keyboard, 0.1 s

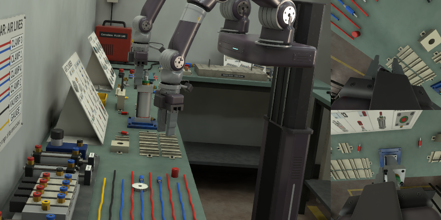R -76 360 2018, 0 100 0, -18 0 98, 12. L 40 432 1595, 0 100 0, -57 0 82, 39. Base. Camera 543, 2 22 97, 100 -9 0

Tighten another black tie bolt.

R> s1 q6 x12
